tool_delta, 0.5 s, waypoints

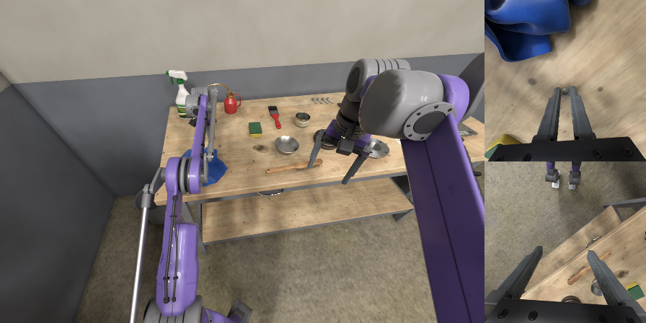R 224 384 316, 0 100 0, -81 0 58, 80. L -158 633 752, 5 99 9, -86 0 50, 15. Camera 1558, 0 74 68, 100 0 0

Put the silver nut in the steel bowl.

R500500500 L476449428500491499485
